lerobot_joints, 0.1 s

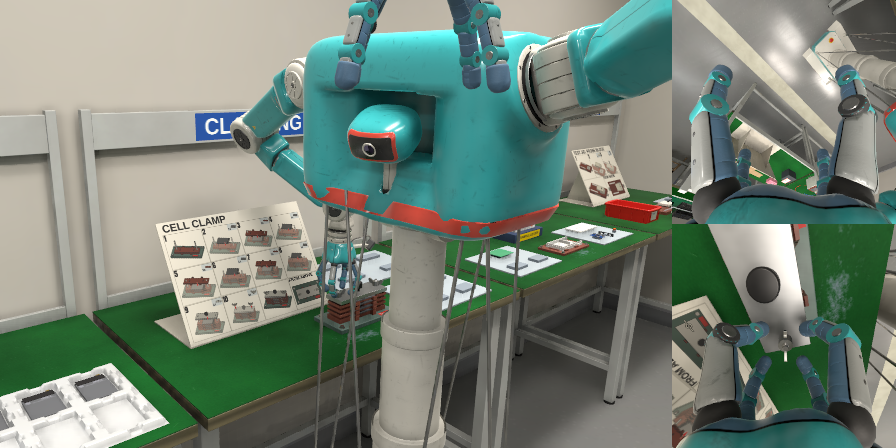R joints -10 71 -109 124 148 59 -98, -127 -354 95, 0 0 -100, 87 49 0, 47, tips 0 -30 123, 31 0 123, 0 30 123, -31 0 123. L joints 87 73 -51 96 -73 115 -42, 427 336 615, 0 0 -100, 0 -100 0, 126, tips 0 73 123, 73 0 123, 0 -73 123, -73 0 123. Torso joints 682. Base. Camera 778 636 614, -65 -72 -25, -75 67 2
{"right_j1.pos": -10.0, "right_j2.pos": 70.9, "right_j3.pos": -108.5, "right_j4.pos": 124.1, "right_j5.pos": 148.1, "right_j6.pos": 59.4, "right_j7.pos": -98.1, "right_grip.pos": 37, "right_thumb_x.pos": 0.0, "right_thumb_y.pos": -30.3, "right_thumb_z.pos": 122.8, "right_index_x.pos": 30.7, "right_index_y.pos": 0.0, "right_index_z.pos": 122.8, "right_middle_x.pos": 0.0, "right_middle_y.pos": 30.2, "right_middle_z.pos": 122.8, "right_ring_x.pos": -30.8, "right_ring_y.pos": 0.0, "right_ring_z.pos": 123.1, "left_j1.pos": 87.3, "left_j2.pos": 73.2, "left_j3.pos": -50.9, "left_j4.pos": 96.2, "left_j5.pos": -72.8, "left_j6.pos": 114.8, "left_j7.pos": -42.0, "left_grip.pos": 100, "left_thumb_x.pos": 0.0, "left_thumb_y.pos": 72.7, "left_thumb_z.pos": 123.1, "left_index_x.pos": 72.8, "left_index_y.pos": 0.0, "left_index_z.pos": 123.1, "left_middle_x.pos": 0.0, "left_middle_y.pos": -72.8, "left_middle_z.pos": 123.1, "left_ring_x.pos": -72.8, "left_ring_y.pos": 0.0, "left_ring_z.pos": 123.1, "t1.pos": 682.0, "forward.pos": 0.0, "left.pos": 0.0, "turn_left.pos": 0.0}

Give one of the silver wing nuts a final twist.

{"right_j1.pos": -9.9, "right_j2.pos": 70.6, "right_j3.pos": -108.4, "right_j4.pos": 123.5, "right_j5.pos": 148.3, "right_j6.pos": 59.2, "right_j7.pos": -98.0, "right_grip.pos": 37, "right_thumb_x.pos": 0.0, "right_thumb_y.pos": -30.4, "right_thumb_z.pos": 122.8, "right_index_x.pos": 30.6, "right_index_y.pos": 0.0, "right_index_z.pos": 122.8, "right_middle_x.pos": 0.0, "right_middle_y.pos": 30.3, "right_middle_z.pos": 122.8, "right_ring_x.pos": -30.9, "right_ring_y.pos": 0.0, "right_ring_z.pos": 123.0, "left_j1.pos": 87.3, "left_j2.pos": 73.2, "left_j3.pos": -50.9, "left_j4.pos": 96.2, "left_j5.pos": -72.8, "left_j6.pos": 114.8, "left_j7.pos": -42.0, "left_grip.pos": 100, "left_thumb_x.pos": 0.0, "left_thumb_y.pos": 72.7, "left_thumb_z.pos": 123.1, "left_index_x.pos": 72.8, "left_index_y.pos": 0.0, "left_index_z.pos": 123.1, "left_middle_x.pos": 0.0, "left_middle_y.pos": -72.8, "left_middle_z.pos": 123.1, "left_ring_x.pos": -72.8, "left_ring_y.pos": 0.0, "left_ring_z.pos": 123.1, "t1.pos": 682.0, "forward.pos": 0.1, "left.pos": -0.1, "turn_left.pos": 0.0}
